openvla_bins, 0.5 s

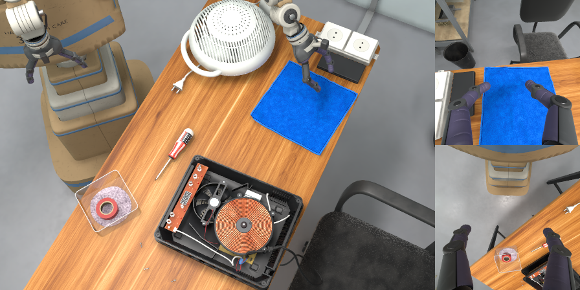R -434 -198 1447, 4 40 92, 95 -29 9, 126, tips 0 -74 146, 0 74 147. L 309 -196 1557, 54 66 51, -55 74 -38, 63, tips 0 40 146, 0 -39 147. Camera 1488, -4 -40 -92

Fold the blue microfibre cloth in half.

128 128 128 128 128 128 255 128 128 128 128 128 128 77 126 102 157 102 131 239 128 152 128 128 105 128
